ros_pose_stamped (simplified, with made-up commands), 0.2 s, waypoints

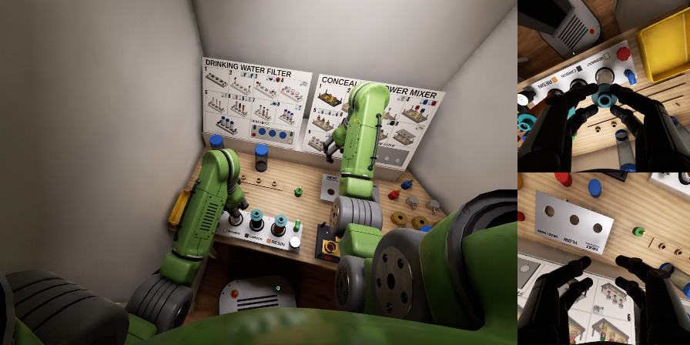R 509 -341 215, 0 0 -100, 1 100 0, 35, tips 19 -25 147, 18 25 147, -18 25 147, -18 -25 146. L 377 48 166, 0 -1 -100, 71 71 -1, 15, tips 19 16 146, 18 -16 147, -18 -16 147, -18 18 147. Base. Camera 100 -9 844, 51 -6 -86, -12 -99 0
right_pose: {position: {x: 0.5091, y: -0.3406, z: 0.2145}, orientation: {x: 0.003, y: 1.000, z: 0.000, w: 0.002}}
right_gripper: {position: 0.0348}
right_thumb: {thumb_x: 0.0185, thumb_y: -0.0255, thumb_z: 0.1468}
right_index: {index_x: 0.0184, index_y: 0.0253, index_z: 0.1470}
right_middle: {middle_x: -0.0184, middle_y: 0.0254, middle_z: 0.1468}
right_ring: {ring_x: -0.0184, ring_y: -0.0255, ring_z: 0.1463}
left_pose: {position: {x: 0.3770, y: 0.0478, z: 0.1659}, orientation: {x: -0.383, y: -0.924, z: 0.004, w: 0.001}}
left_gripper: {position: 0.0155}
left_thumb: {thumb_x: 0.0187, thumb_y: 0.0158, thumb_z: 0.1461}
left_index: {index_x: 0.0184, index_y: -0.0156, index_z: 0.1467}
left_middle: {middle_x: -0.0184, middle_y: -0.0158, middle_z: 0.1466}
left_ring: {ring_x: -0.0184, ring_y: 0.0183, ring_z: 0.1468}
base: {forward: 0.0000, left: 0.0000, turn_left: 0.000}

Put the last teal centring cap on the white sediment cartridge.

right_pose: {position: {x: 0.5089, y: -0.3406, z: 0.2146}, orientation: {x: 0.003, y: 1.000, z: 0.000, w: 0.002}}
right_gripper: {position: 0.0349}
right_thumb: {thumb_x: 0.0181, thumb_y: -0.0262, thumb_z: 0.1469}
right_index: {index_x: 0.0184, index_y: 0.0257, index_z: 0.1472}
right_middle: {middle_x: -0.0184, middle_y: 0.0263, middle_z: 0.1471}
right_ring: {ring_x: -0.0184, ring_y: -0.0260, ring_z: 0.1469}
left_pose: {position: {x: 0.3772, y: 0.0482, z: 0.1604}, orientation: {x: -0.384, y: -0.924, z: 0.003, w: 0.000}}
left_gripper: {position: 0.0007}
left_thumb: {thumb_x: 0.0179, thumb_y: 0.0074, thumb_z: 0.1427}
left_index: {index_x: 0.0184, index_y: -0.0018, index_z: 0.1414}
left_middle: {middle_x: -0.0184, middle_y: -0.0024, middle_z: 0.1413}
left_ring: {ring_x: -0.0184, ring_y: 0.0038, ring_z: 0.1412}
base: {forward: 0.0001, left: 0.0000, turn_left: 0.000}
